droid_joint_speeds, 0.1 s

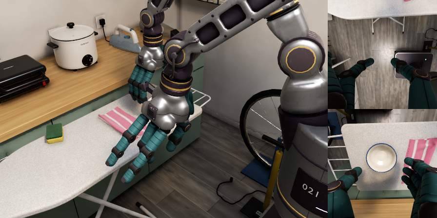R joints 67 14 -14 113 1 32 -80, 133 -776 982, 0 -1 -100, 100 -2 0, 147, tips 0 -89 232, 37 87 235, 0 87 235, -37 87 235. L joints -48 51 7 97 -26 40 72, 466 -396 1066, 10 -16 -98, -99 2 -10, 59, tips 0 45 232, 37 -164 206, 0 -42 235, -37 -165 206. Torso joints 164. Camera 963 127 1709, -58 -59 -56, -70 71 -2

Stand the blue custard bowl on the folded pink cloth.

[-0.04, -0.04, -0.01, 0.25, -0.03, -0.21, 0.05, 0.27, 0.000, -0.010, 0.000, 0.000, 0.000, 0.000, 0.000, 0.000, 0.000, 0.000, 0.000, 0.000, 0.00, 0.00, 0.00, 0.00, 0.00, 0.00, 0.00, 0.71, 0.000, 0.000, 0.000, 0.000, 0.000, 0.000, 0.000, 0.000, 0.000, 0.000, 0.000, 0.000, 0.000]
